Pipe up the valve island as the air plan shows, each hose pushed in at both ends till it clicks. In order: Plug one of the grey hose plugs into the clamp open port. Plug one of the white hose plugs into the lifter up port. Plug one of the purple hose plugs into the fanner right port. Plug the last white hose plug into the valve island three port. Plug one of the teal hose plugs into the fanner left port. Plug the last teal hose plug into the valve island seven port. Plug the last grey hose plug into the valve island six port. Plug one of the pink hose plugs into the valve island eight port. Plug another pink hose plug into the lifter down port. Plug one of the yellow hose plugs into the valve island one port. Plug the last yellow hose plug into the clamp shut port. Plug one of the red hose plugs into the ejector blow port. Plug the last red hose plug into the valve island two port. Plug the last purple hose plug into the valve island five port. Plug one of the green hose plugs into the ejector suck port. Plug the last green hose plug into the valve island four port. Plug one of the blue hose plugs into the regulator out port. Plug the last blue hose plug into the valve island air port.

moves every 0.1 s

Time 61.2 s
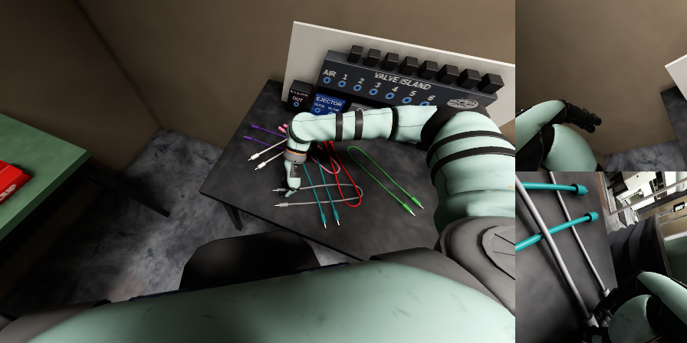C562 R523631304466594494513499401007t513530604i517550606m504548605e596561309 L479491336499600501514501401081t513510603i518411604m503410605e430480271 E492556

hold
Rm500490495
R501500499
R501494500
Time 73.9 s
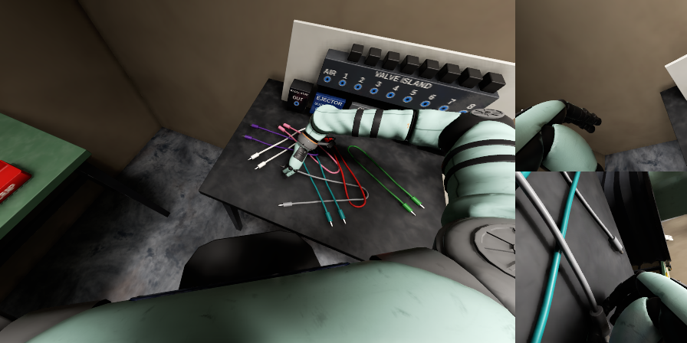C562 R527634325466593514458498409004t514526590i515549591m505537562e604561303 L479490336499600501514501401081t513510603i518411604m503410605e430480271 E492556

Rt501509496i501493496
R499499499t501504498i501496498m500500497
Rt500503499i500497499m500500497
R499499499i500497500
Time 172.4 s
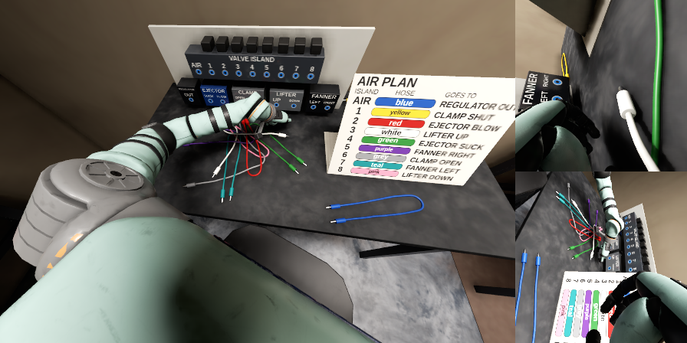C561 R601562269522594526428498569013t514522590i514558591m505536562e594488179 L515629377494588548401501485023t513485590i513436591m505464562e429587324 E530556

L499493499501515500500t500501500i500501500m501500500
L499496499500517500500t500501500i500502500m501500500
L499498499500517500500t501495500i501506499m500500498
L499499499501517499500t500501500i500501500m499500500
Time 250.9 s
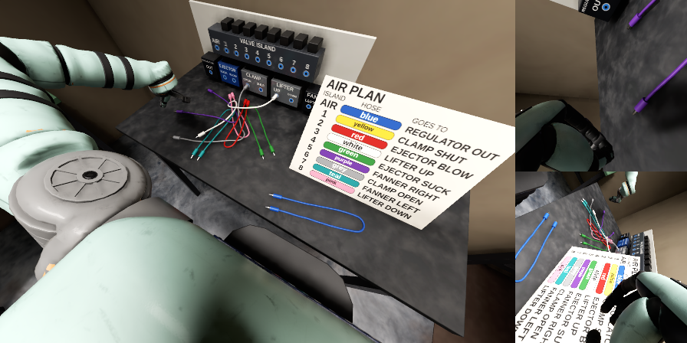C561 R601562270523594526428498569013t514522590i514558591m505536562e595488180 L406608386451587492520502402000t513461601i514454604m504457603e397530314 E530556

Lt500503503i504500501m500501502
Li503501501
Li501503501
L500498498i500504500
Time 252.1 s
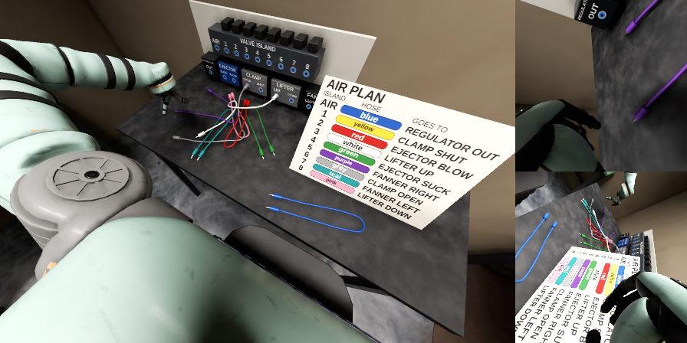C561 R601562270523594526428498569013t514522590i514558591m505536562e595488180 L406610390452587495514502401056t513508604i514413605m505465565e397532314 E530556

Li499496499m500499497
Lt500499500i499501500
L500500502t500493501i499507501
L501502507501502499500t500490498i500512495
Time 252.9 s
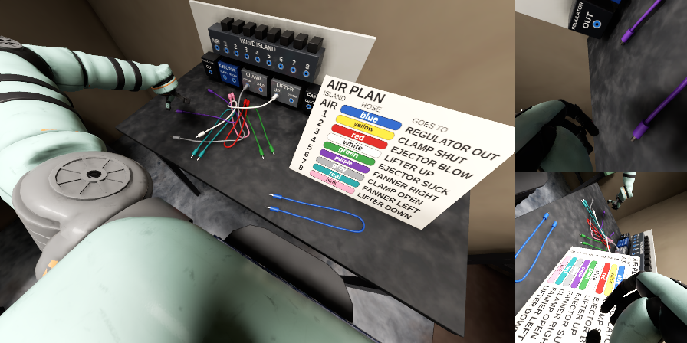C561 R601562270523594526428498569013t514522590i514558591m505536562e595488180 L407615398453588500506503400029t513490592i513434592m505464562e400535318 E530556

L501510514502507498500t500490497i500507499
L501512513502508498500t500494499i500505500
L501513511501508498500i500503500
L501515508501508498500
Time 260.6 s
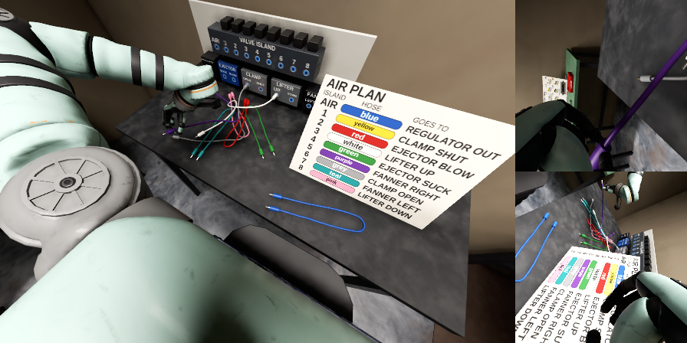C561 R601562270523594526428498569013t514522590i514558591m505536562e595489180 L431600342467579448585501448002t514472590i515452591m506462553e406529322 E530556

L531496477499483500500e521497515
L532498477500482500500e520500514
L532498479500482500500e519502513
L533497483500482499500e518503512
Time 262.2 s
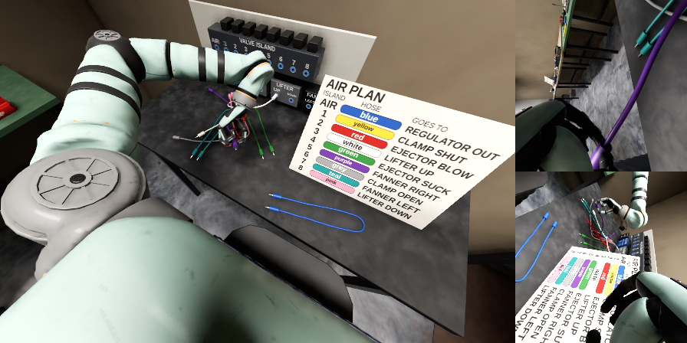C561 R601562270523594526428498569013t514522590i514558591m505536562e594488180 L480600329515581443597500526003t515472590i517452591m506462553e430543337 E530556

L499499499500499500500t502494498
Lt501493497
hold
hold
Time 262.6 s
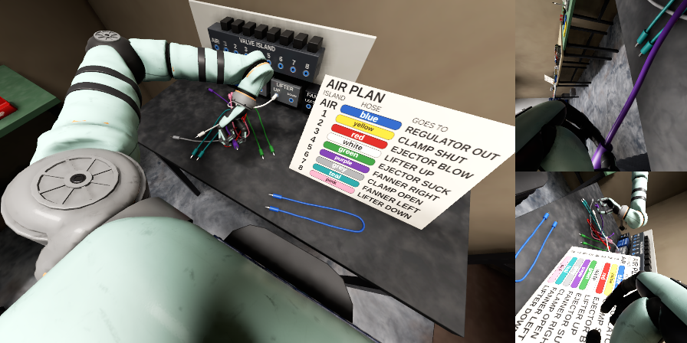C561 R601562270523594526428498569013t514522590i514558591m505536562e595488180 L480600329516581443596500527003t516473590i515452592m506462552e430543337 E530556

hold
hold
L499499499
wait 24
Lt499493497
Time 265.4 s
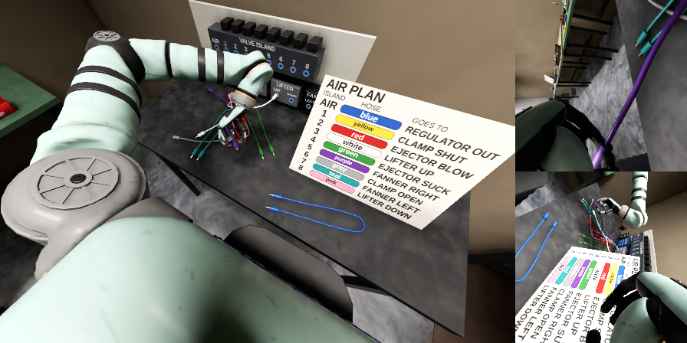C561 R601562270523594526428498569013t514522590i514558591m505536562e595488180 L480601329516581443596500527003t516473590i515452592m506462552e430543337 E530556

hold
hold
hold
hold
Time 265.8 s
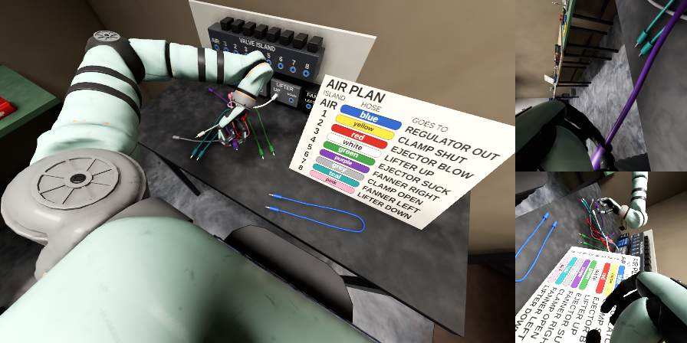C561 R601562270523594526428498569013t514522590i514558591m505536562e595488180 L480601329516581443596500527003t515473590i515452592m506462552e430543337 E530556

hold
hold
L508500499500497500500
L517501500501492500500
L525501500501487501500
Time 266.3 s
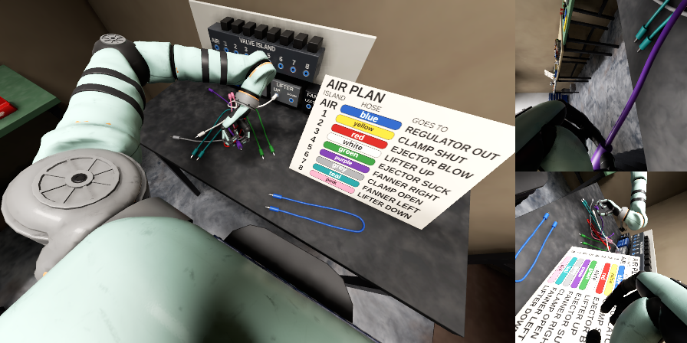C561 R601562270523594526428498569013t514522590i514558591m505536562e595488180 L484601329519581444595500532003t515473590i515452592m506462552e432545338 E530556

L530502500501484501500
L531503501502483500500t500492497i502508495e513524501
L530503502502483500500t500490496i502510494e513524500
L527503504502483500500t501489495i503511493e512521499
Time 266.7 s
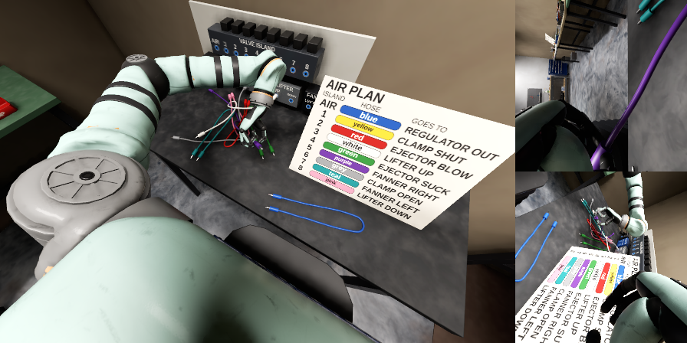C561 R601563270523594526428498569013t514522590i514558591m505536562e595488180 L498603330530582452584501555003t514473590i516452592m506462552e438555339 E530556

L525503505502483500500t501487494i502513492
L522503507502483500500t502485493i503514491
L519504508503483499500t502484491i503515489
L518504509504483499500
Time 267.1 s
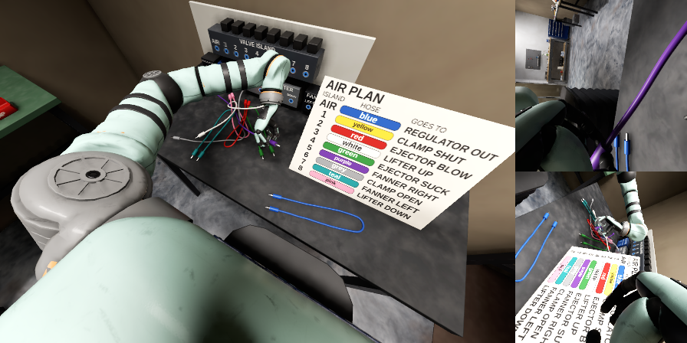C561 R601563270522594526428498569013t514522590i514558591m505536562e595488180 L508605334541584464567500575002t514472590i516452591m506462552e442563338 E530556

L517504510505483499500
L515505510505484499500t502485492
L515505511505484499500
L515504511505483499500
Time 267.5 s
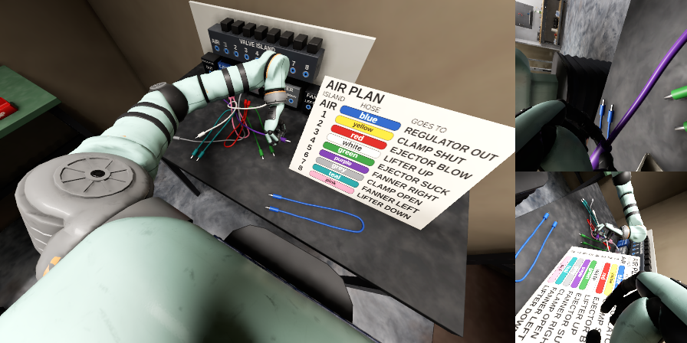C561 R601563270523594526428498569013t514522590i514558591m505536562e595488180 L516608340548585481546493589002t514472590i516452591m506462552e443569336 E530556

L514505512505483499500
L514505512505484498500
L514505512504484498500
L514505512504483499500
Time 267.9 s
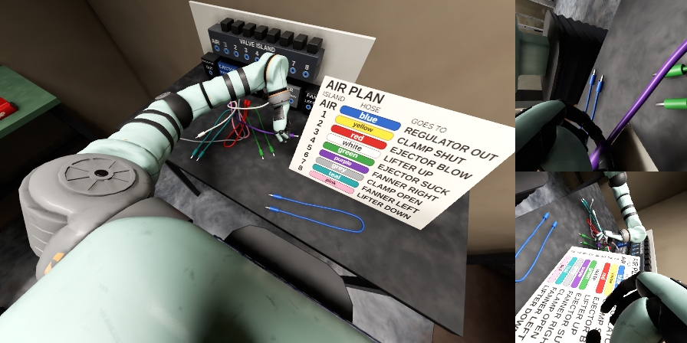C561 R601563270522594526428498569013t514522590i514558591m505536562e595488180 L522611345552585498525488596002t514472590i516452591m506462552e444574335 E530556

L514505511504483500500e506514495
L514505512502484500500
L515505512500484500500
L514504512500483500500
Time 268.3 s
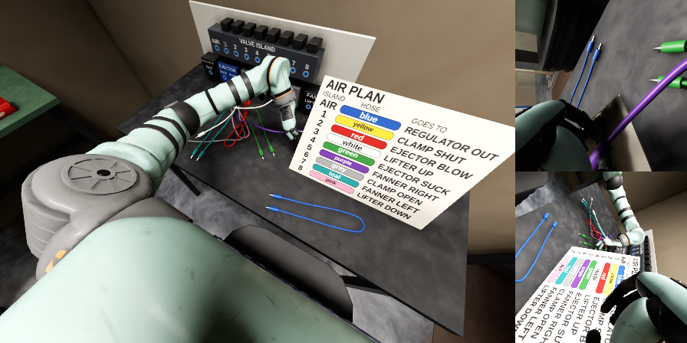C561 R601563270522594526428498569013t514522590i514558591m505536562e595488180 L529614352550585513500485599002t514472590i516452591m506462552e448579333 E530556

L513504512500483500500
L513504512500483500500
L513505512500483500500
L513505512500483500500
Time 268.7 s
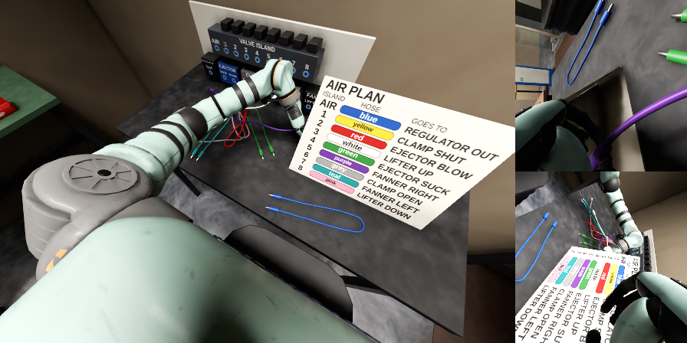C561 R601563270523594526428498569013t514522590i514558591m505536562e595488180 L536617359543586526471486595002t514472590i516453591m506462552e452582331 E530556

L513505512499483500500
L512504511500485500500t504484492i502514491
L510503510500487500500
L507501507500490500500
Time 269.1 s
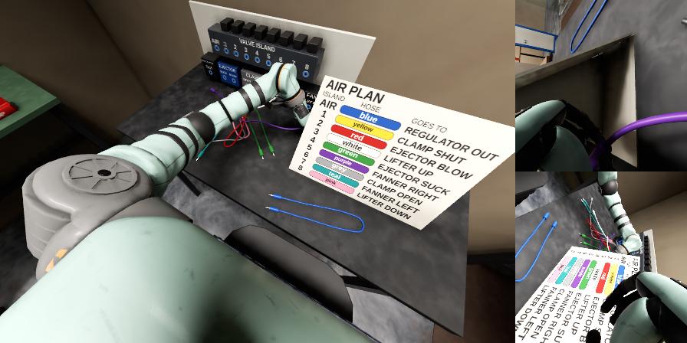C561 R601563270522594526428498569013t514522590i514558591m505536562e595488180 L541619364536587534450487585002t514472590i516453591m506462552e457584330 E530556

L504500505501493500500
L502499502500496500500t504486493i502513492
Lt503490495i501509495
Lt503493497i500506497
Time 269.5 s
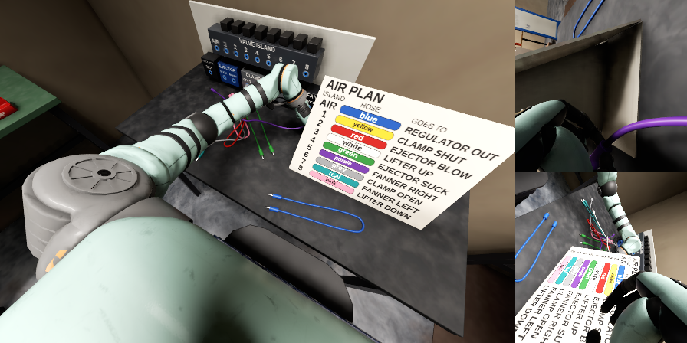C561 R601563270522594526428498569013t514522590i514558591m505536562e595488180 L542620366533587536444487582003t514473590i515453591m506462552e458584330 E530556

Li501506497
hold
hold
hold
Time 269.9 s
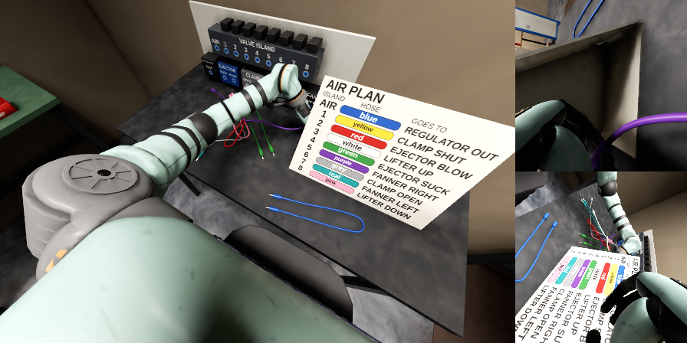C561 R601563270522594526428498569013t514522590i514558591m505536562e595488180 L542620366533587536444487582004t515473591i515452591m506462552e458585330 E530556

hold
hold
hold
hold
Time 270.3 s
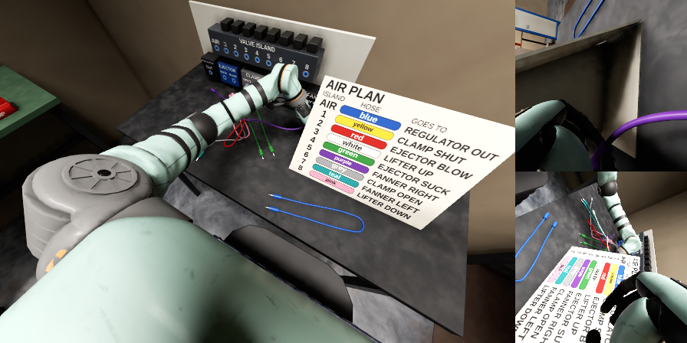C561 R601563270522594526428498569013t514522590i514558591m505536562e595488180 L542620366533587536444487582004t515473591i515452591m506462552e458585330 E530556

hold
hold
hold
hold
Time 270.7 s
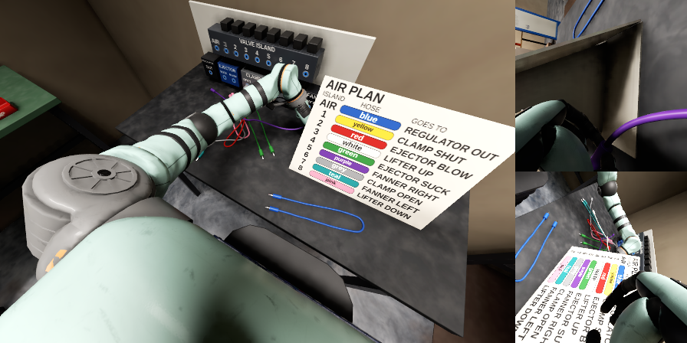C561 R601563270522594526428498569013t514522590i514558591m505536562e595488180 L542620366533587536444487582004t515473591i515452591m506462552e458585330 E530556

hold
hold
hold
hold
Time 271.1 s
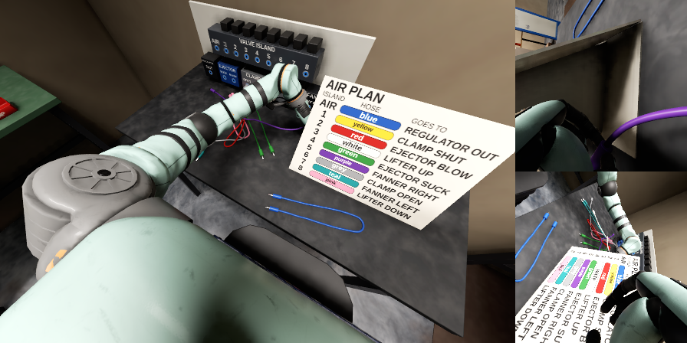C561 R601563270522594526428498569013t514522590i514558591m505536562e595488180 L542620366533587536444487582004t515473591i515452591m506462552e458585330 E530556

hold
hold
hold
L501500501500497501500
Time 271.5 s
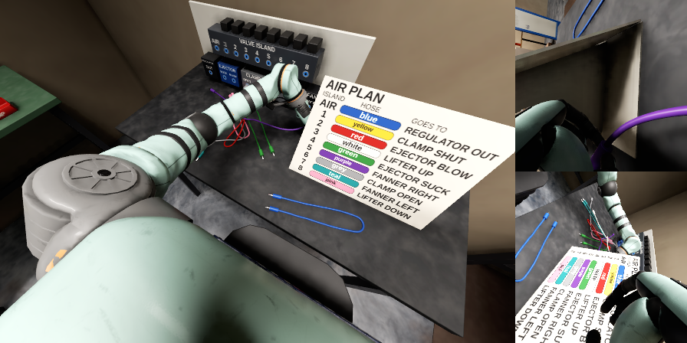C561 R601563270522594526428498569013t514522590i514558591m505536562e595488180 L542620366533587536444487582004t515473591i515452591m506462552e458585330 E530556

L504502503499494501500
L506503504497491501500
L507503505497489501500t502491495
L508503506497489501500t502491496i501506498
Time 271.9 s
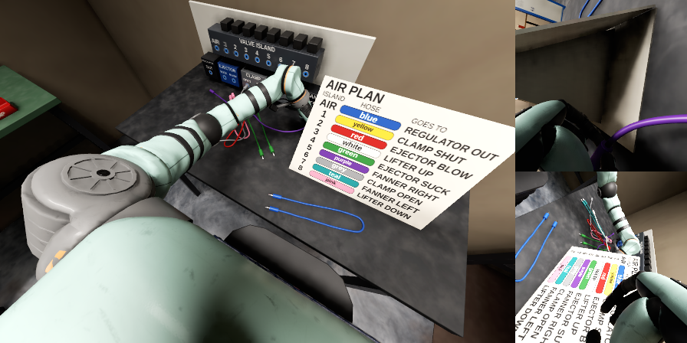C561 R601563270523594526428498569013t514522590i514558591m505536562e595488180 L544621368528589537436489576004t515473591i515452591m506462552e462585329 E530556

L509502507497489501500i501506497
L509501507497488501500t502489495i502508496
L509500507497488501500t502488494i502510494
L509499508497489500500t502486493i502512493
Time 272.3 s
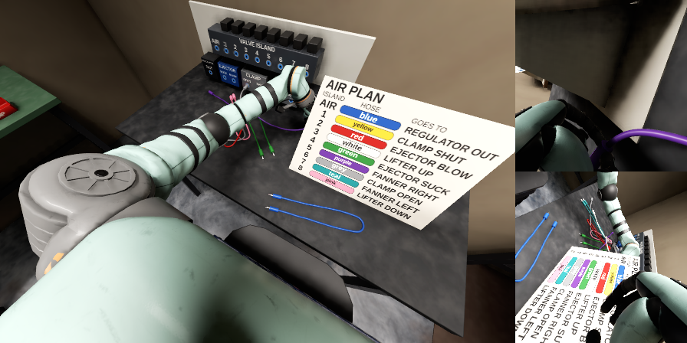C561 R601563270523594526428498569013t514522590i514558591m505536562e594488180 L549623371519591536422491562003t515473590i516452591m506462552e468584328 E530556

L509499509497489499500t502485492i502513492
L508499509497489499500t503483491i503514491
L507499507497491500500
L505498506498493500500t503484491
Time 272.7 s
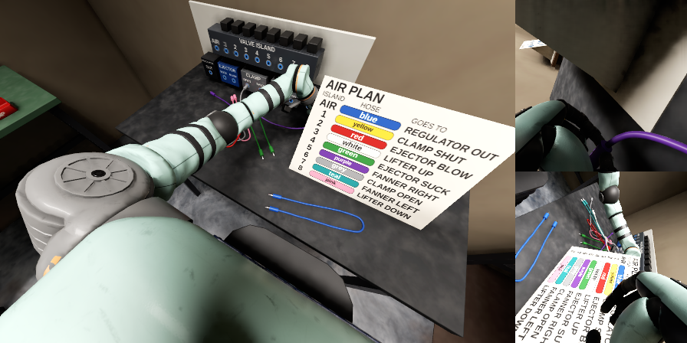C561 R601563270523594526428498569013t514522590i514558591m505536562e594488180 L553623376514593533414495550002t515472590i515452591m506462552e473582328 E530556

L503498504499495499500
L502498501500497499500
L500498500
hold
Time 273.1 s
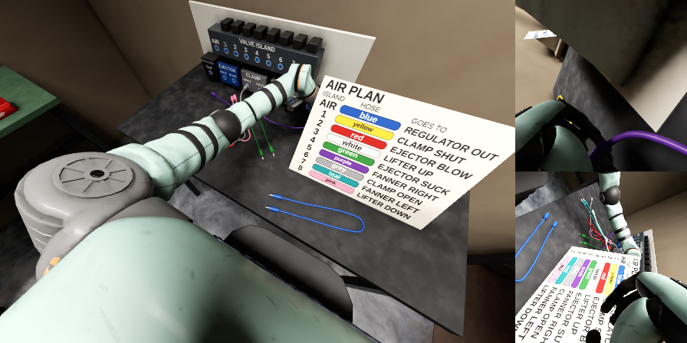C561 R601563270522594526428498569013t514522590i514558591m505536562e594488180 L554623377513593533411496545002t515472590i515452591m506462552e475581328 E530556

hold
hold
hold
hold
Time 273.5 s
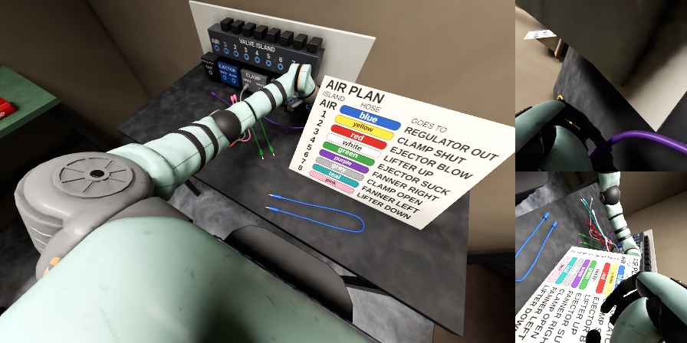C561 R601563270522594526428498569013t514522590i514558591m505536562e594488180 L554623377513593533411496546002t515472590i515452591m506462552e475581328 E530556

hold
hold
hold
hold
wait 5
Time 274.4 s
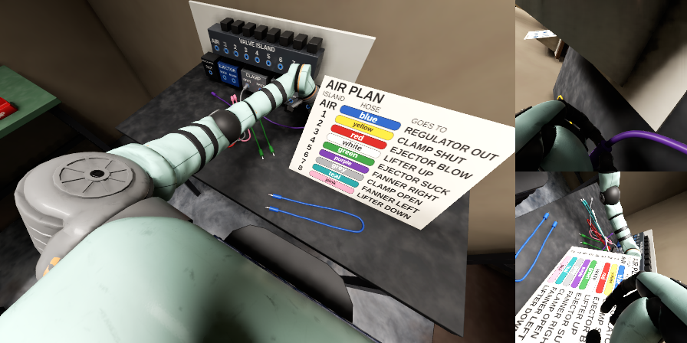C561 R601563270522594526428498569013t514522590i514558591m505536562e594488180 L554623377513593533411496546002t515472590i515452591m506462552e475581328 E530556

L499499500499500500500
L498499501498499501500
L498499502498498501500
L498500502
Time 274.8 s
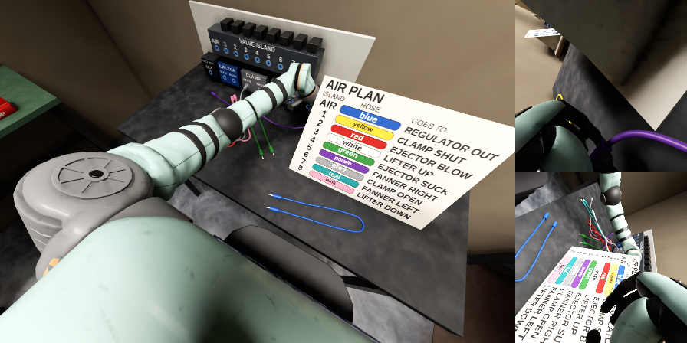C561 R601563270522594526428498569013t514522590i514558591m505536562e594488180 L554624378512594531411496545002t515472590i515452591m506462552e476580328 E530556

L498500502499499500500
L498499501498499500500
hold
Lt503486493i503513492
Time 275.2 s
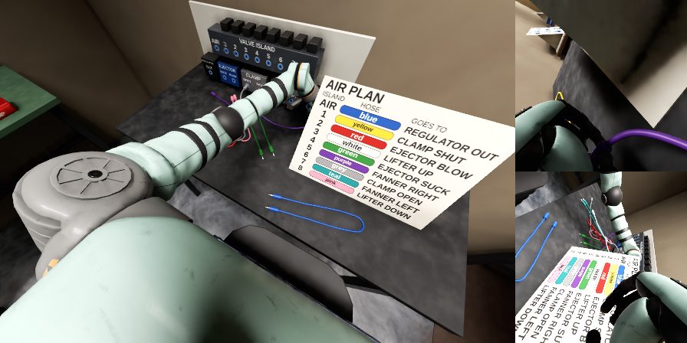C561 R601563270522594526428498569013t514522590i514558591m505536562e594488180 L553624378511595529410497544002t515472590i515452591m506462552e477579328 E530556

Lt503491496i502509495
Lt502494498i501507497
Lt502493497
hold
